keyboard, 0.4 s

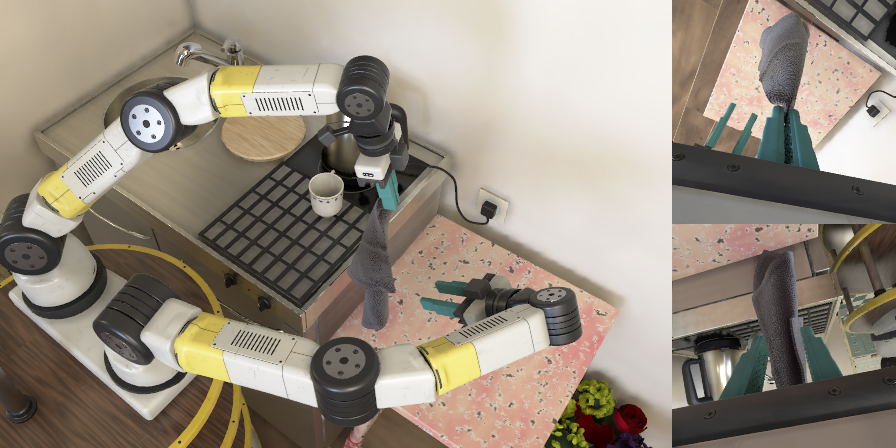R 175 1066 699, -63 57 53, -65 0 -76, 38. L 87 899 795, 21 98 0, 34 -7 94, 4. Camera 2089, -1 77 64, 100 1 0

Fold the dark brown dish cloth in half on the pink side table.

L> x4
